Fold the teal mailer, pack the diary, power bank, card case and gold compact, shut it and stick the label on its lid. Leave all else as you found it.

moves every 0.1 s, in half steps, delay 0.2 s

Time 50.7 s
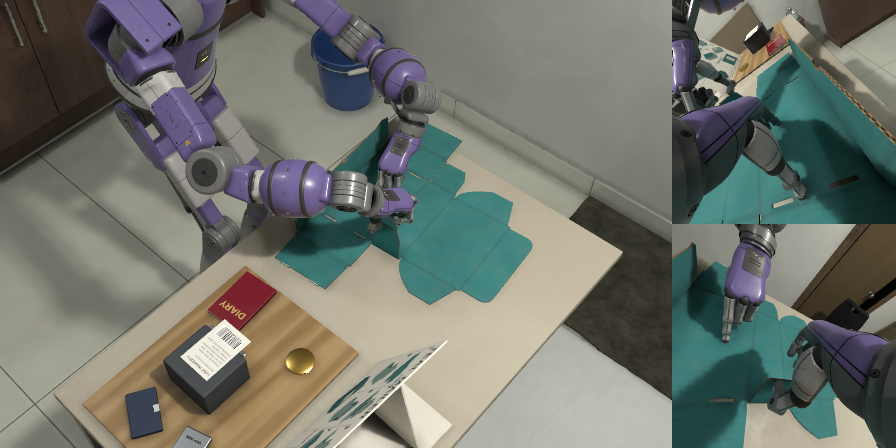C552 R522846524501600501587499549030t519516607i516578608m506544575r490540566e432804528 L521858562501600499553500585071t515512623i515395624m506457574r490460566e502817645

R526534526489500517500 Lt496483504
R524540522493500513500t498500500
R519540516495500508500 Lt496482504i504495498
R513538511500500500500t498501499 Li504495498
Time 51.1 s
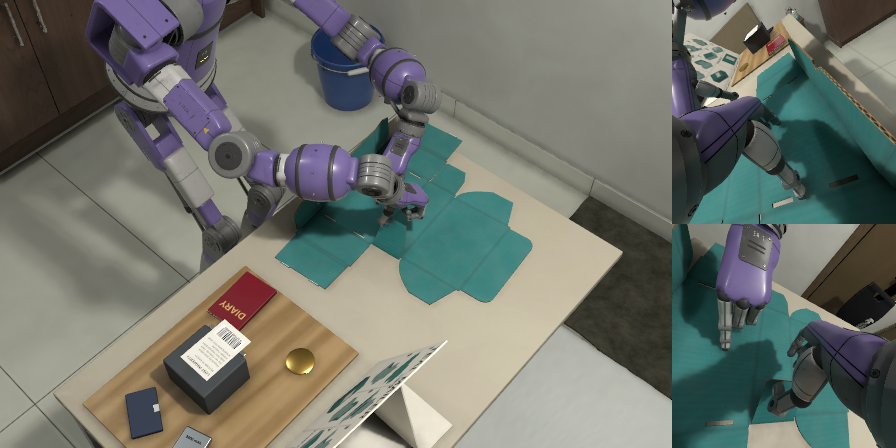C552 R527852530488599493586513549032t518514607i516578608m506544575r490540566e442800535 L521858562501600499553500585071t515512623i515394624m506457574r490460566e502817645

R506530505507500485500
R496502494509500483500t499501499 Lt497482504i504495498
R484460479504500496500 Lt497481504
R474434474e469488458
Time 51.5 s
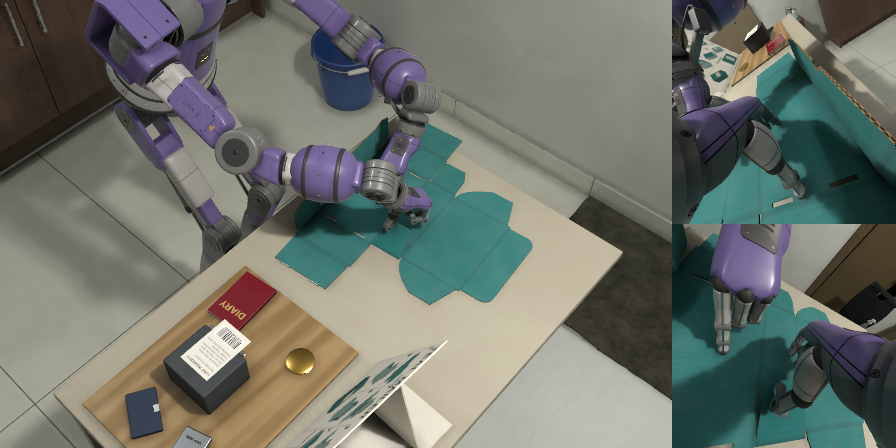C552 R528858532493600495587509549030t516515607i516578608m506544575r490540566e442802537 L521858562501600499553500585071t515512623i515395624m506457574r490460566e502817645

R462430477502500498500e452496452
R446444480507498489500 Lt497480504
R438456483514496479500
R430464484518496474500
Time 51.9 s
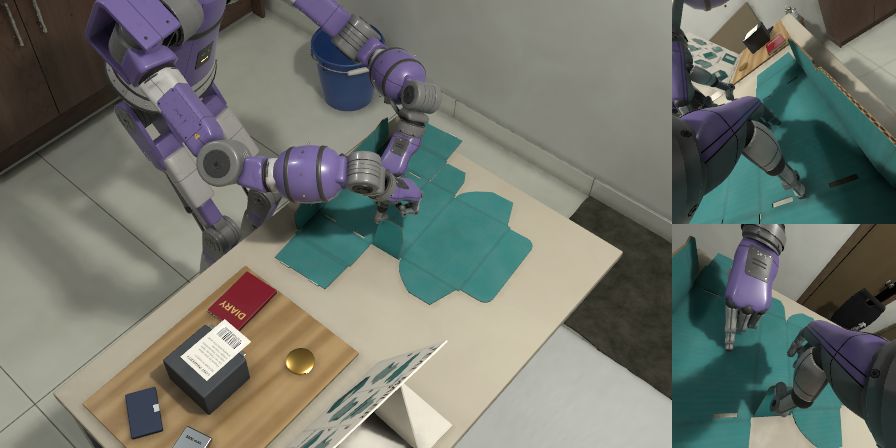C552 R520842527498600497587503550030t516516607i516578608m506544575r490540566e430804526 L521858562502600499553500585071t515511623i515394624m506457574r490460566e502817645

R428468484520496472500
R443476487516496477500
R471490492 Li503496498
Lt497480503
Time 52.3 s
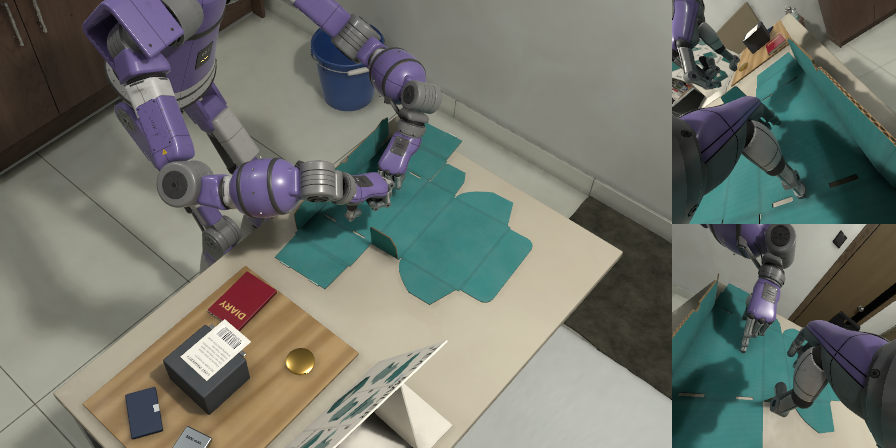C552 R506835525517598509584481551030t516516607i516578608m506544575r490540566e410811521 L521858562502600499553500585071t515511623i515394624m506457574r490460566e502817645

hold
hold
Lt497479503
Lt497479504
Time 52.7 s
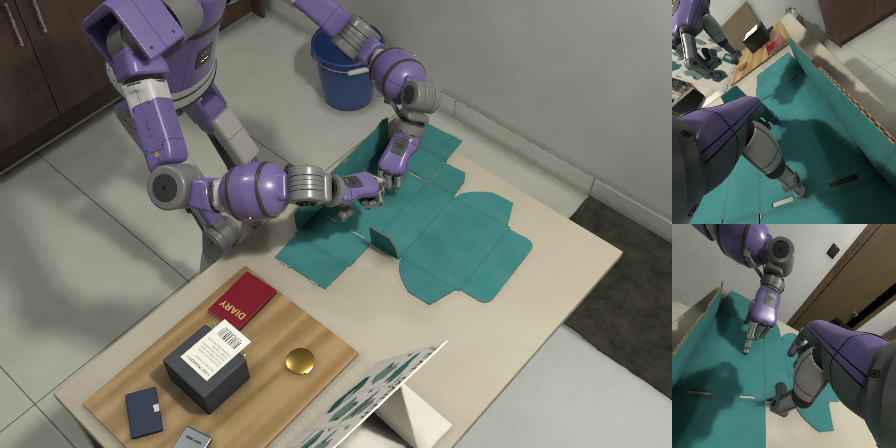C552 R505835525518598510583480551030t516516607i516578608m506544575r490540566e409811521 L521858562502600500553499585071t515511623i515394624m506457574r490460566e502817645

R504506496 Lt497478504
hold
R502504496
hold
Lt497478504
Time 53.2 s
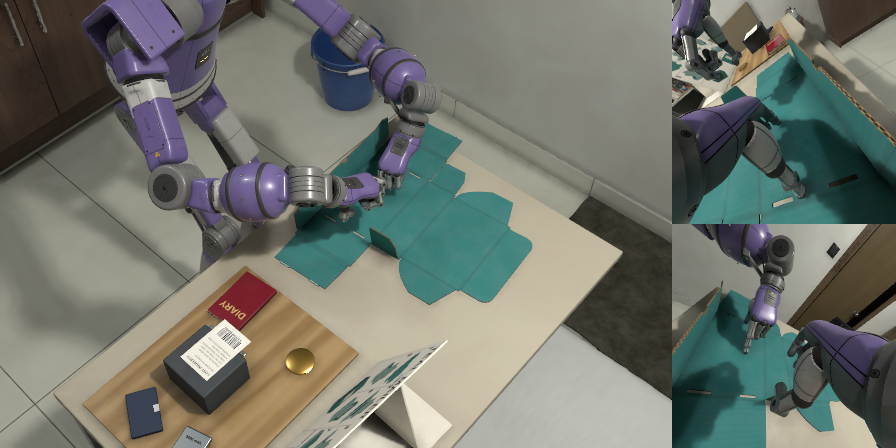C552 R505835525518598510583480551030t516516607i516578608m506544575r490540566e409811521 L521858562502600500553499585071t515511623i515394624m506457574r490460566e502817645

R496502498502500498500 L492528501
R462498503505498494500 L486506505
R424496506509496487500 L481486516500504502500
R406492510511494483500 L473478542496506496500
R405492516511494483500 L465482569491508493500t502497500i498501500
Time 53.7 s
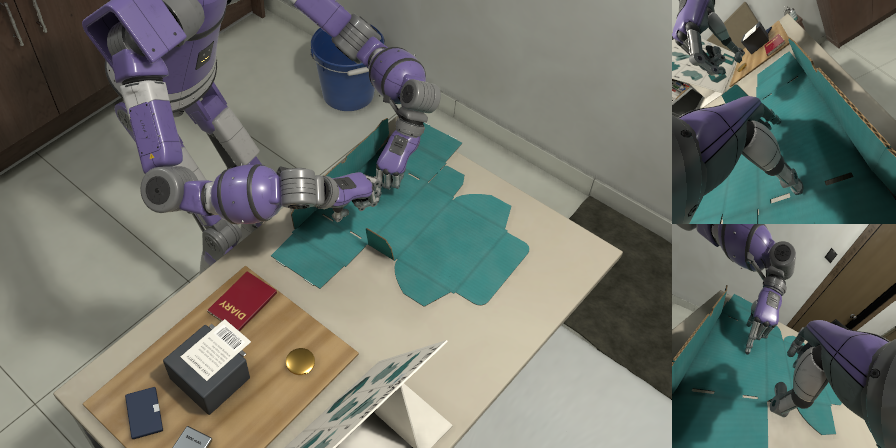C552 R497834525523596514582474551030t516516607i516578608m506544575r490540566e399814520 L519856563501600501554499584056t511496627i518394624m506457574r490460566e502818646

R410494525513494483500 L464496577491508491500t503514498i497502501
R422498532514494481500 L467510563493506493500t503518497
R437506545516494481500 L475526540496504496500t502515497i499500500
R455516558516494481500 L482534522
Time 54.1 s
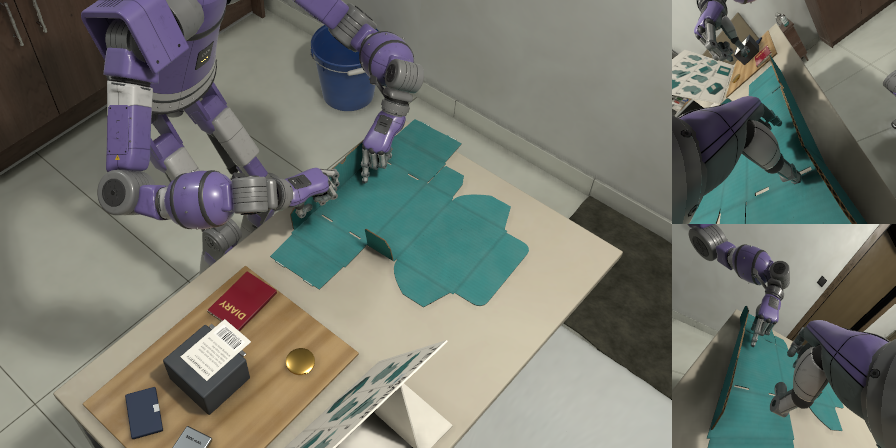C552 R478832531535591523575458552030t516516607i516578608m506544575r490540566e377817523 L513855578508599494558500582061t514502626i515397624m506457574r490460566e499821664

R474530552513494483500 L491524509
R485544539509496489500 Lt502502500
R494556523 Lt504501500
R497558512 Lt505501500
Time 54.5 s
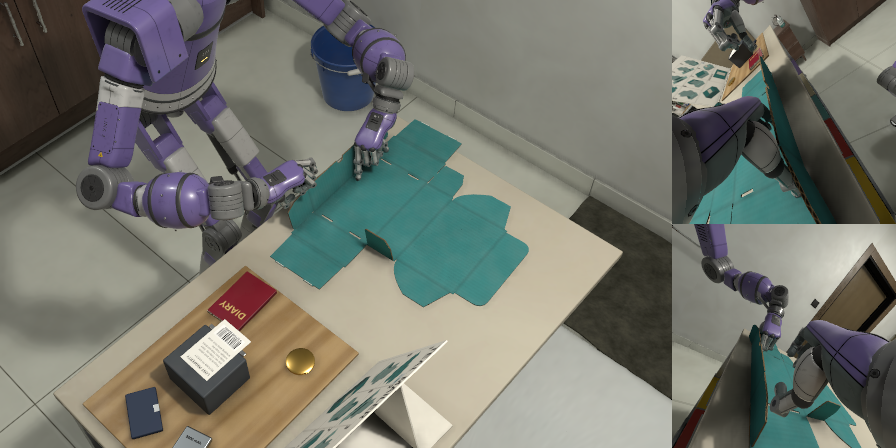C552 R472836541544584532567446550030t516516607i516578608m506544575r490540566e368821530 L510857580509599493558500581068t511509624i514396624m506457574r490460566e497822668

R498538506500500500500 L500516504t506502500
R500512502 Li502501501
Lt507502500
Lt508502500
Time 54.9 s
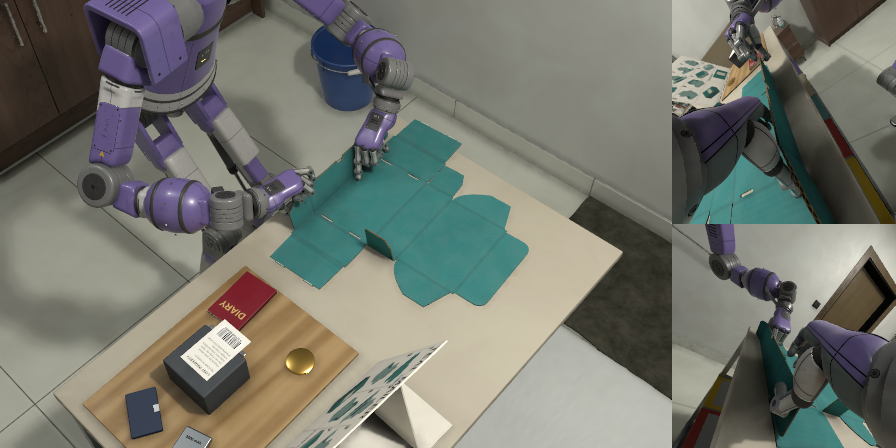C552 R471845543545583533566444550030t516516607i516578608m506544575r490540566e366825536 L510857580509599493558500581068t512509624i514396624m506457574r490460566e497823668

Li502501501
Lt508502500
Lt509502500i503501501
R500498502
Lt509501500
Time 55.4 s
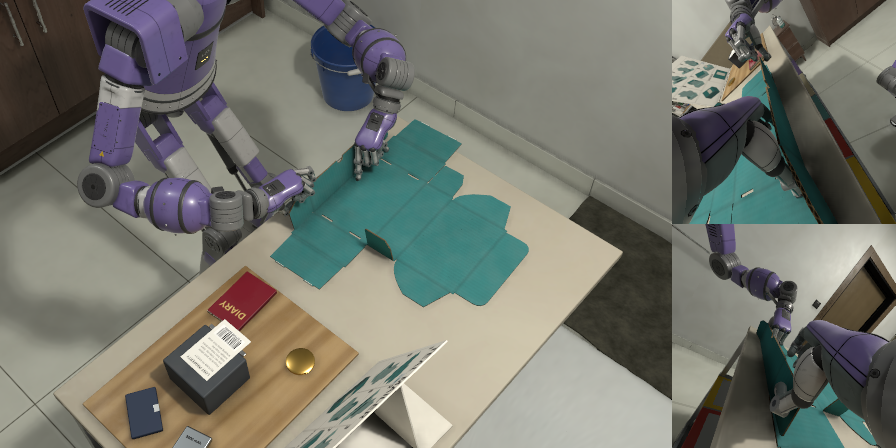C552 R471846543545583533567444550030t516516607i516578608m506544575r490540566e366825536 L510857580509599493558500581068t513510624i515397624m506457574r490460566e497823668

hold
Lt509501500
Lt509501500
R503498494 Lt509501500
R510496475500504500500 Lt510501500
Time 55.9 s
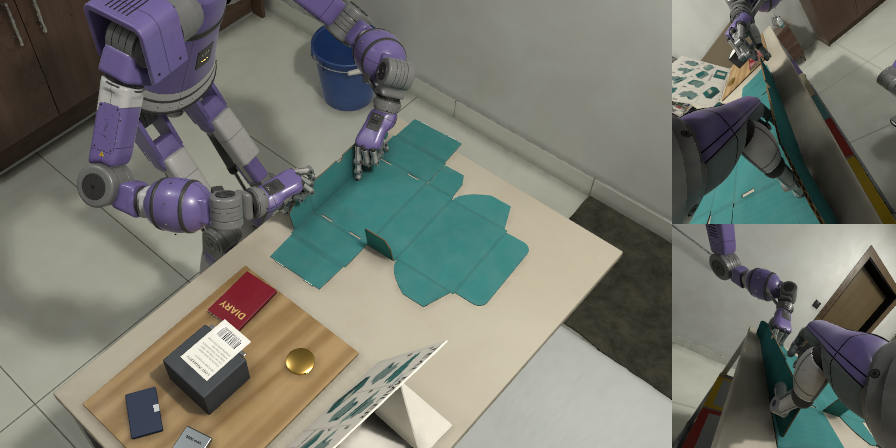C552 R471845544545583533567444550030t516516607i516578608m506544575r490540566e366825536 L510857580509599493558500581069t514510624i515396624m506457574r490460566e497822668

R521494464500506500500
R532494469 Li501502501
R541496481
R549496488
